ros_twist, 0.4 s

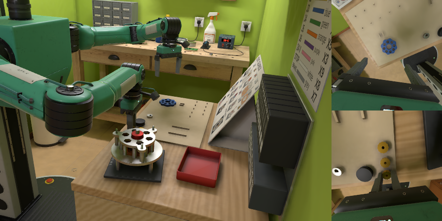R 473 -10 24, 0 0 -100, 0 -100 0, 23. L 534 322 155, 0 0 -100, -64 -77 0, 110. Camera 766 -878 503, -17 90 -41, 98 21 6

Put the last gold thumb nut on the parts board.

right_twist: {linear: {x: 0.000, y: 0.000, z: 0.000}, angular: {x: 0.00, y: 0.00, z: 0.00}}
right_gripper: {position: 0.038}
left_twist: {linear: {x: 0.000, y: 0.000, z: 0.000}, angular: {x: 0.00, y: 0.00, z: 0.00}}
left_gripper: {position: 0.110}
